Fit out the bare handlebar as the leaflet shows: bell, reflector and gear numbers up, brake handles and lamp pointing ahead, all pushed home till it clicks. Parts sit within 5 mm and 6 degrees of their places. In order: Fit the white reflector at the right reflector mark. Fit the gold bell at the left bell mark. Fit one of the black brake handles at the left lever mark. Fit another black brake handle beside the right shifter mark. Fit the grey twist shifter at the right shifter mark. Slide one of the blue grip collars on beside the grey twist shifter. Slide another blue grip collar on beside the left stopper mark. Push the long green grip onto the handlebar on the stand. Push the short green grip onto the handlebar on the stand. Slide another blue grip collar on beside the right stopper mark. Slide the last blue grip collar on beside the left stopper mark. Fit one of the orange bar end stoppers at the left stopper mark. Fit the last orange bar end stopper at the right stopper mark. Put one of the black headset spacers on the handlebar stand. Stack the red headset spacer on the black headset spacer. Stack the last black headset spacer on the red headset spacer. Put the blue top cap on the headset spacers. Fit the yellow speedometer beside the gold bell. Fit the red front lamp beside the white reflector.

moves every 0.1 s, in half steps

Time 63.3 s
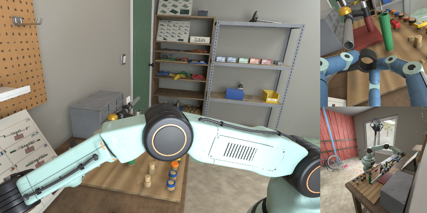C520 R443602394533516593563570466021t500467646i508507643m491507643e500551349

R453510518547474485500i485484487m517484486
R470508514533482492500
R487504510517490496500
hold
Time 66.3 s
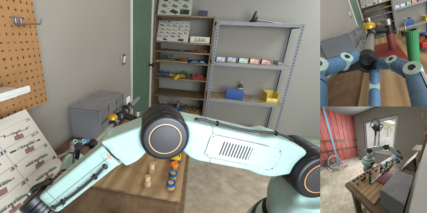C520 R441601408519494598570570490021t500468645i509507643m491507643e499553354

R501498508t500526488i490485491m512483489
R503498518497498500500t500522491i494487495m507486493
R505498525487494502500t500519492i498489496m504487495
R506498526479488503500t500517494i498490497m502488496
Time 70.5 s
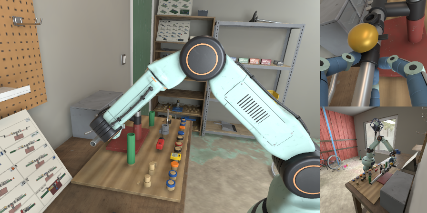C520 R449600447486545588565571474022t500470645i510509644m488507644e521514377

R506502518t500515495i485489489m516491490
R503502515t500505498i495496497m506497497
R502502510t500499500i501501500m499501500
R502502504t500497500i503501501m497502501
R500502503t500495500i505502501m496503501
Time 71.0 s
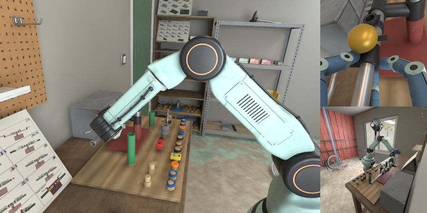C520 R449600447487545588565571474026t500468645i511510644m486508644e521515377

R500502500500500500500t500484501i524511501m479513502
R500500497t500483501i522510501m475515501
R499496492t500491501i518508501m480511501
R502488476t500500501i508503501m493504501
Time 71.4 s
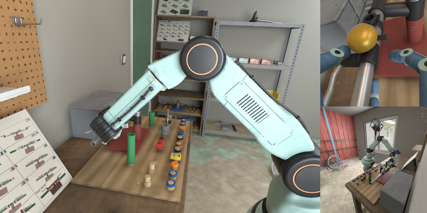C520 R449600447487545588565571474068t500452646i532520646m465521646e521514376

R507480458t500506501
R511468435t500507500
R515458418497502500500t500505500m501499500
R517456406493506505500
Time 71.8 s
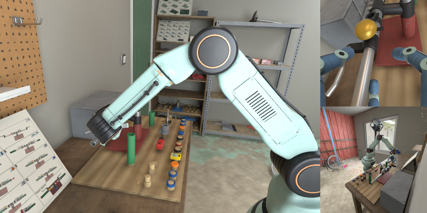C520 R450595436486545588565572474066t500458647i535520647m464521647e526509370

R519460401487512510500
R520466396474524518500
R524472395466534524500
R527478394461540527500
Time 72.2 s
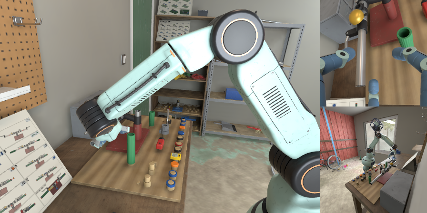C520 R455586414492555583552573456065t500460647i535520647m464520646e533502362

R527480394458542527500
R528482393457544526500
R531488393455544525500
R534492392454546524500
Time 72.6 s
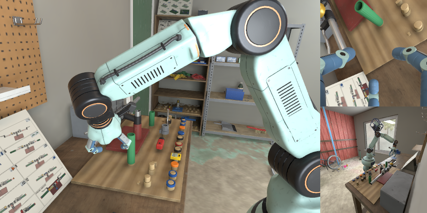C520 R462583387501579561514560421065t500460647i535520647m464520646e540497359

R534498395455546519500
R534506395453546515500
R536514396451546514500
R533522402453544512500
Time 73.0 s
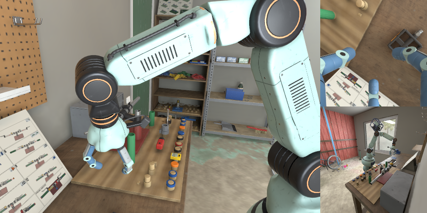C520 R469584366505594534482535408065t500460647i535520647m464520646e547493358

R531526411455542509500
R523522433465534504500
R514516456477522502500
R505508478486510501500
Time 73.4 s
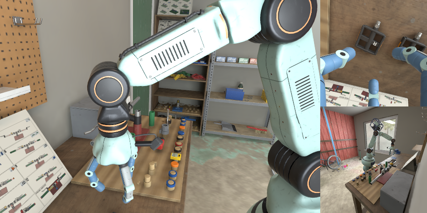C520 R475589347505600505454507411065t500460647i535520647m464520646e551491359

R502502494
hold
R500500500
hold
B500499500
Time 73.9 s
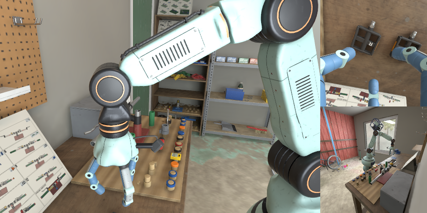C520 R475589346504600502453504412065t500460647i535520647m464520646e551491359

B500497500
B500495500
B500494500
B500492500
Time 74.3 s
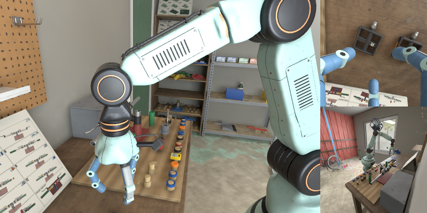C520 R476589348504600502453504412065t500460647i535520647m464520646e552491361

B500489500
B500487500
B500486500
B500484500
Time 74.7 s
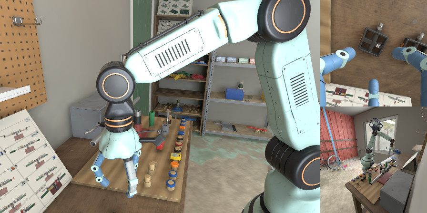C520 R477589353504600502453504412065t500460647i535520647m464520646e553491366

B500482500
B500480500
B500479500
B500478500
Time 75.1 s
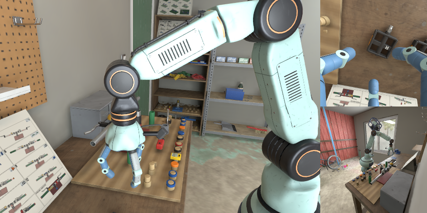C520 R478589362504600502453504412065t500460647i535520647m464520646e554491375

B500476500
B499474500
B499472500
B500471500
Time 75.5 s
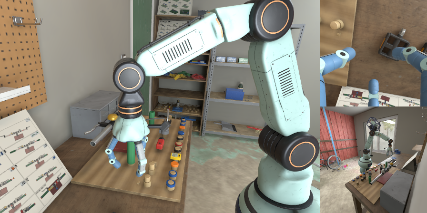C520 R481589373504600502453504412065t500460647i535520647m464520646e556491386

B500470500
B500469500
B500468500
B500466500
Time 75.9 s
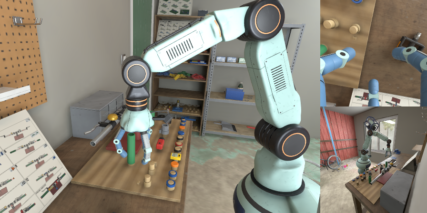C520 R483589386504600502453504412065t500460647i535520647m464520646e559491399

B500465500
B500464500
B500463500
B500463500
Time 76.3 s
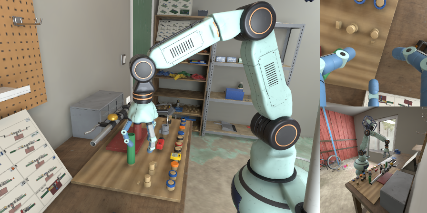C520 R486589400504600502453504412065t500460647i535520647m464520646e562491415

B499462500
B499462500
B500461500
B500461500
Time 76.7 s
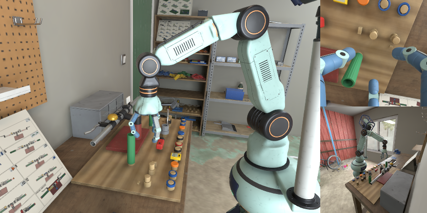C520 R490589418504600502453504412065t500460647i535520647m464520646e565491431

B500460500
B500459500
B500460500
B500459500
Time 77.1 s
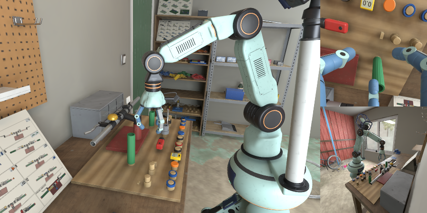C520 R493589436504600502453504412065t500460647i535520647m464520646e569491448

B500459500
B500460500
B499460500
B499460500
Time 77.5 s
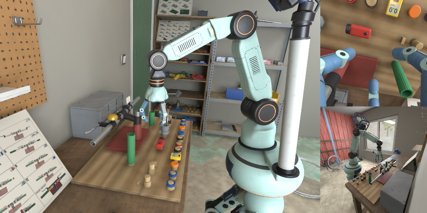C520 R496589453505600502453504412065t500460647i535520647m464520646e572491466

B500461500
B500461501
B500462501
B500462500
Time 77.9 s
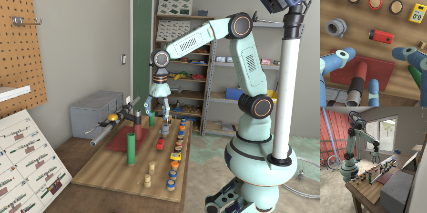C520 R500589470505600502454504412065t500460647i535520647m464520646e575491483

B500463499
B500464500
B500465500
B500466500
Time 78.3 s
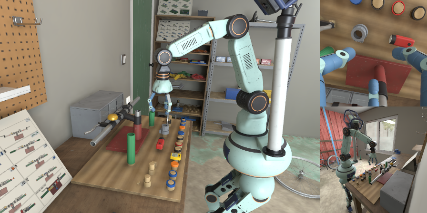C520 R503589486504600502453504412065t500460647i535520647m464520646e578491498

B499467500
B499469500
B500470500
B500471500
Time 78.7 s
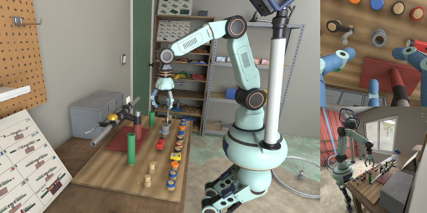C520 R506589500504600502453504412065t500460647i535520647m464520646e581491512

B500472500
B500474500
B500476500
B500477500
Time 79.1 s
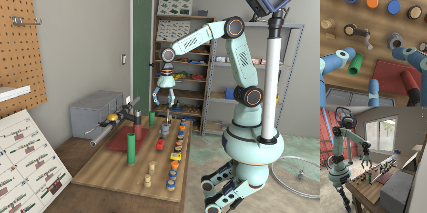C520 R507589510504600502453504412065t500460647i535520647m464520646e583491524

B500478500
B500480500
B500482500
B500484500
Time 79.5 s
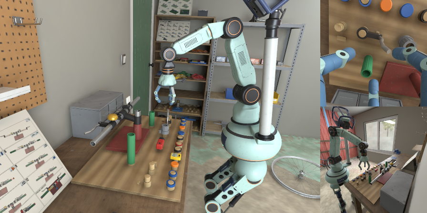C520 R509589520504600502453504412065t500460647i535520647m464520646e585491532

B500486500
B500487500
B500489500
B500491500
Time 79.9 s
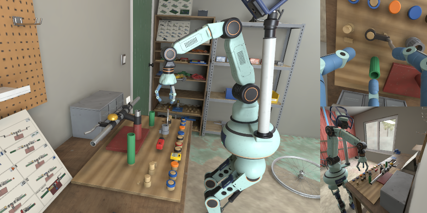C520 R510589525504600502453504412065t500460647i535520647m464520646e586491538

B500493500
B500495500
B500497500
hold
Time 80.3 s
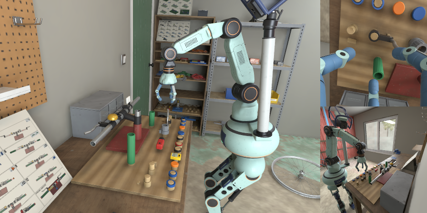C520 R511589528504600502453504412065t500460647i535520647m464520646e587491540

hold
hold
R503520503
R506546505
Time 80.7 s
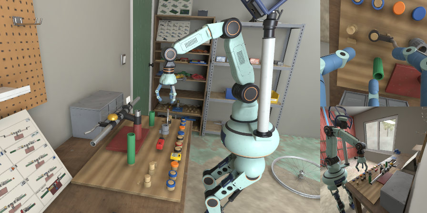C520 R511591528505600502453504412065t500460647i535520647m464520646e586491540

R505576510
R504596511
R501584511
R499556510
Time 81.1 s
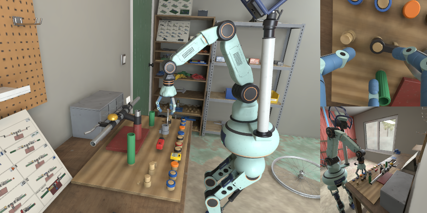C520 R512609530505600502453504412065t500460647i535520647m465520646e579495540

R500528506
hold
hold
hold
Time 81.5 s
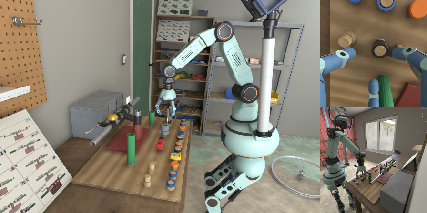C520 R512612531505600502453504412065t500460647i535520647m465520646e577496540

R500514500
R502530501
R502540501501502498500
R502540501
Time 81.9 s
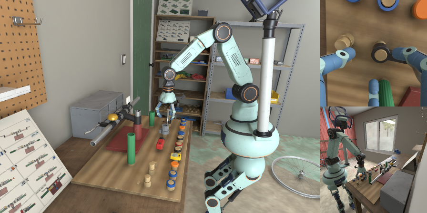C520 R512618531505600503453505412065t500460647i535520647m465520646e574498540

R502530501
R502514501
hold
R500502500
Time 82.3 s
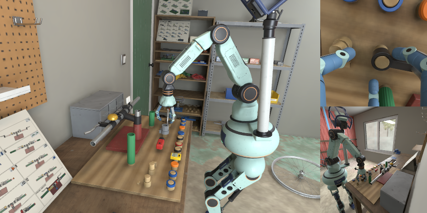C520 R513622531505600503453505412065t500460647i535520647m465520646e572499539

Rt500506500i495497500m505497500
Rt500512500i490494500m510494500
Rt500512500i490494500m510494500
Rt500513500i500500499m510494500
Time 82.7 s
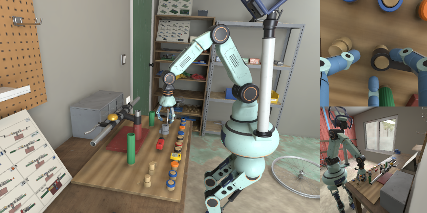C520 R513622531505600503453505412052t500468647i531518647m470517646e572499539

Rt500513500i501501499m510494500
Rt500513500m510494500
Rt500512500m510494500
Rt500506500m511494500
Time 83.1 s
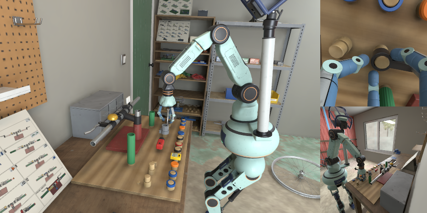C520 R512622531505600503453505412032t500485647i532519647m483510647e572499539

Rt500502498i497498499m503499498
Rt500508495i486491496m510495493
Rt500513492i479488492m514492489
Rt500511494i482490494m511494493
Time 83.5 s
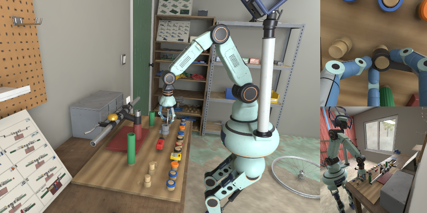C520 R513622531505600503453505412022t500489645i530518646m490506643e572500539

Rt500512494i479488492m512493493
Rt500514492i476486490m515493491
hold
Rt500513492m514493491
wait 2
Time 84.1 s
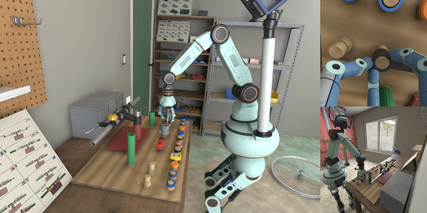C520 R513622531505600503453505412021t500490644i530518646m491505643e572500539

R500492500
R500482500
R499470502498502499500t500512493i476484489m514494491
R498462506497504497500
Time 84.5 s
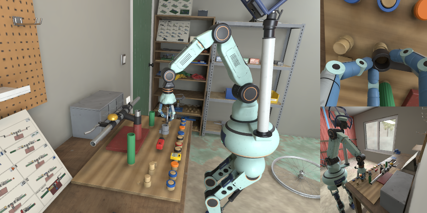C520 R512617531506600502452505412021t500491644i530518646m491505643e574498540

R492462519494516492500t500513492i474483488m516493490
R484466537489532485500t500512493i476485489m514494492
R477474554480546477500
R470480566474556472500t500515491i473483486m517493489
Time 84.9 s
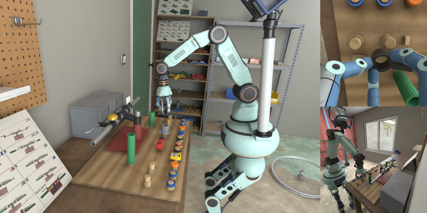C520 R509610540517598487430503429021t500491644i530518646m490505643e572500545

R467484572472558471500t500517490i470481484m520491487
R467486572469556471500t500519488i467479481m522490484
R466488571465556470500
R463490568461554472500
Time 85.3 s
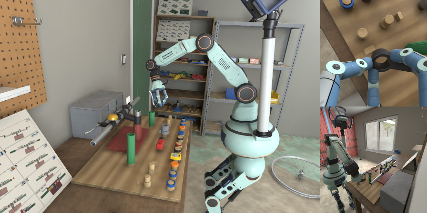C520 R503607553526588459409508459020t500491644i530518646m491505643e561511558

R457492563457550474500
R451494558454548474500
R444498550450548476500
R439500537446546480500
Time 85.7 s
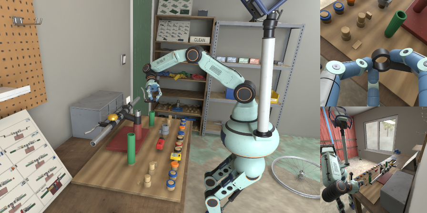C520 R490604565517559421402519494020t500491644i530518646m491505643e551530576

R434502525441542483500m522492485
R431504512439538488500
R433508498437534494500
R437508488438530499500
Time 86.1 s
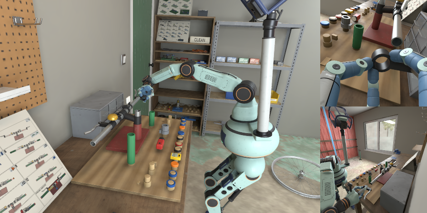C520 R476603567499523403404527508020t500491644i530518646m491505643e546554587

R449508486452524501500
R466506487467516501500
R484502491483508501500
hold
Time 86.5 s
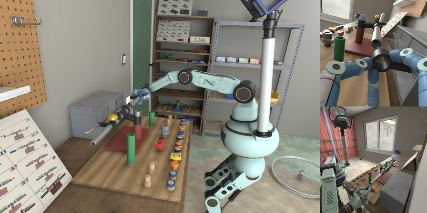C520 R468604566487497401405529512020t500491644i530518646m491505643e544566588

R498500499499502502500i468478480m523493485
hold
R500502497
R501498493500502500500
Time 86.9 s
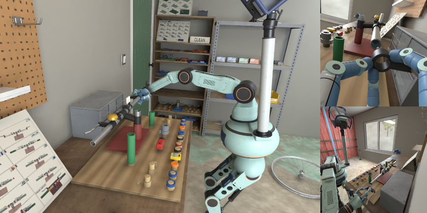C520 R468604565486497401405529513020t500491644i530518646m491505643e544566588

R505494488500504500500
R508490481500506500500
R511490475500508500500t500518489i468478481m523494486
R510490477500506500500
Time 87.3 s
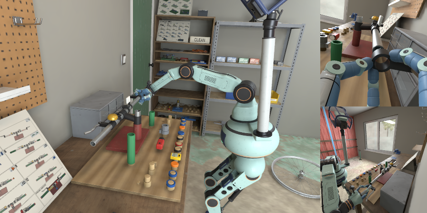C520 R470602561480496402406529518020t500491644i530518646m491505643e544557586

R507492485500504500500
R504496493
hold
hold
hold
